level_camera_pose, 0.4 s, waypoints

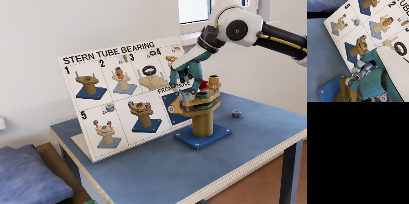R 69 241 688, 0 100 -1, -91 1 40, 13, tips 26 33 124, 24 61 125, 4 61 124, -10 43 56, -22 42 51. Base. Camera 383, -3 34 94, 100 9 0
R517560422500600499409501540013t500500500i500500500m500500500r500500500l500500500 B500500500

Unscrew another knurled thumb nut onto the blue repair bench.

R517560423500600499403500524000t490547470i495474487m500477486r500499500
